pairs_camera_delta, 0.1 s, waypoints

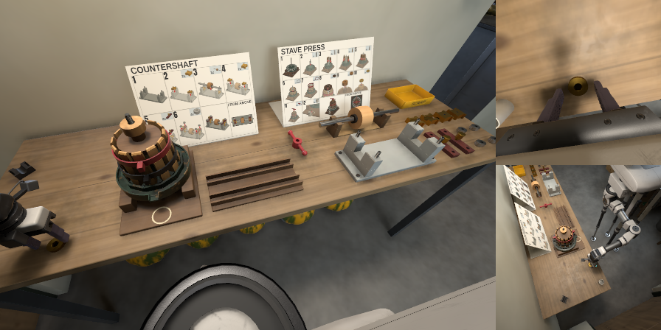R -519 198 551, 0 64 76, 96 -20 17, 58. Base. Camera 1418, 0 -65 -76

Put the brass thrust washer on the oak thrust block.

position x=-1 y=+12 z=+13 rotation rx=-0.4 ry=+0.5 rz=-0.1 | base forward=+0 left=+0 turn_left=+0.0
